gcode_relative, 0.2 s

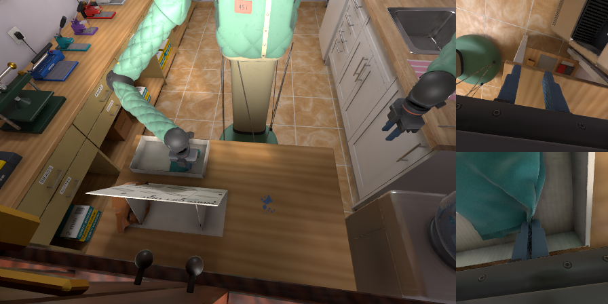R 605 -252 35, 0 0 -100, 0 100 0, 3. L 507 514 228, 0 0 -100, 100 3 0, 33. Base. Camera 1025 19 868, -52 -10 -85, -11 99 -5

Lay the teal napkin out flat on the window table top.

T1 G91 G1 X-4.3 Y-3.3 Z14.5 A0.0 B0.0 C0.0 S5.6
